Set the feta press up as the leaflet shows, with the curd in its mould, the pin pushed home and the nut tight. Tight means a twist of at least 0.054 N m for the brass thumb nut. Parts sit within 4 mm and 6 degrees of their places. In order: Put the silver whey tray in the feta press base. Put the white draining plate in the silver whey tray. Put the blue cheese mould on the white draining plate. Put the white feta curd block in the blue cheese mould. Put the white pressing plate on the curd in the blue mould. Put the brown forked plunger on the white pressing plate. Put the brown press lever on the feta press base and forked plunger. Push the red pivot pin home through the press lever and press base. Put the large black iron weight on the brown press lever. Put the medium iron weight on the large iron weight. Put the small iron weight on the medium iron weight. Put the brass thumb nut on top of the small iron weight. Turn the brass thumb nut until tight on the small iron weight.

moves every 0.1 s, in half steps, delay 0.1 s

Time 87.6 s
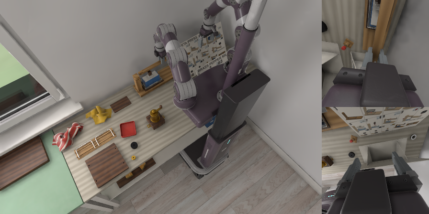C560 R556753519500600500583500556094e579646476 L478792517500600500445500583019e492686469

L502496497499498502500
hold
L501498498500500500500
L499498497
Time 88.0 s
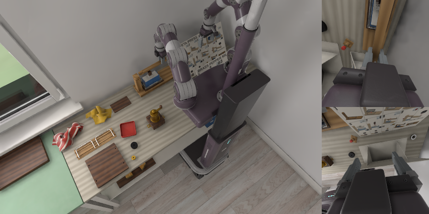C560 R556753519500600500583500556094e579646476 L478792517500600500444500583019e492686469

hold
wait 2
L502498497
L501502494
L501504494
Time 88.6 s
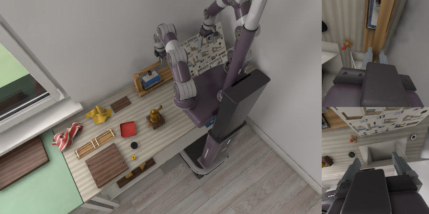C560 R556753519500600500583500556094e579646476 L478792517500600500444500583019e492686469

L499506497
L501512498
L499516497
L500516496
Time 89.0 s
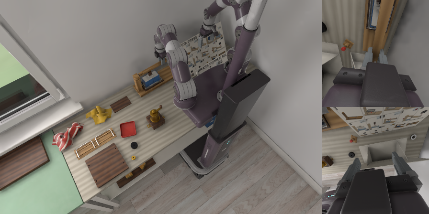C560 R556753519500600500583500556094e579646476 L478795517500600500444500583019e492688470

L501510498
hold
L501498498
hold
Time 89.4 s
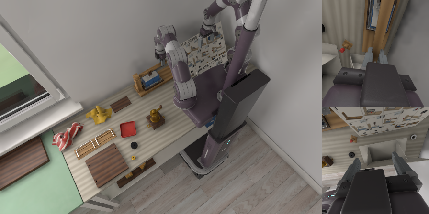C560 R556753519500600500583500556094e579646476 L478797517500600500444500583019e492689470

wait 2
L497498493
L493500491
L492498493
L494498494
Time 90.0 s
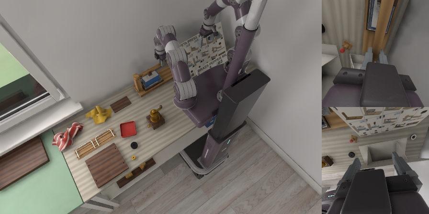C560 R556753519500600500583500556094e579646476 L477797516500600500444500583019e491689470

L495498492
L495498492
hold
hold
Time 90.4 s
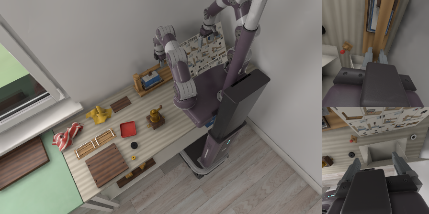C560 R556753519500600500583500556094e579646476 L476797515500600500444500583019e491689470

hold
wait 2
L493496491
L485496486
L479498485
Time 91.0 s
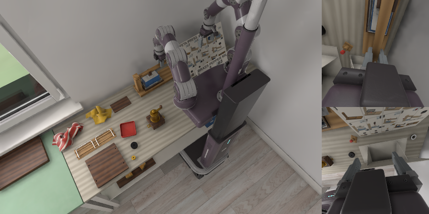C560 R556753519500600500583500556094e579646476 L475797515500600500444500583019e490689470

L479498485
L484498488
L491498492
L494496494
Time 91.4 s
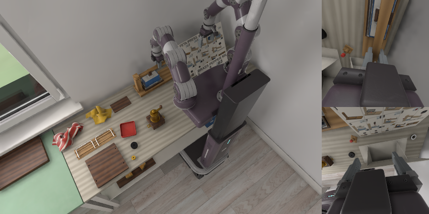C560 R556753519500600500583500556094e579646476 L471797512500600500444500583019e487688468

L497496493
hold
hold
hold
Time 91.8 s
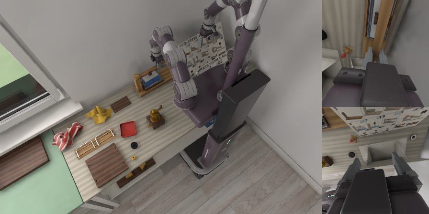C560 R556753519500600500583500556094e579646476 L471797512500600500444500583019e487688468

hold
hold
L498498496502500501515
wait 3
L501486498
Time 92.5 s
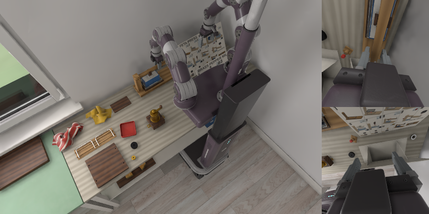C560 R556753519500600500583500556094e579646476 L470797511500600501444499583034e487687468

L503464499
L501450498500500500503
L500446496
L500452496
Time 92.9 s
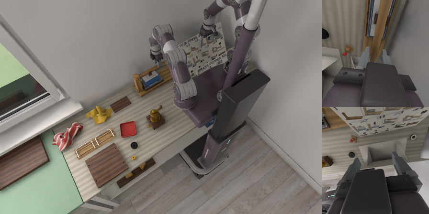C560 R556753519500600500583500556094e579646477 L470791511500600501444499583036e488683466

L501462498
L501476498
L501490498
L501496498
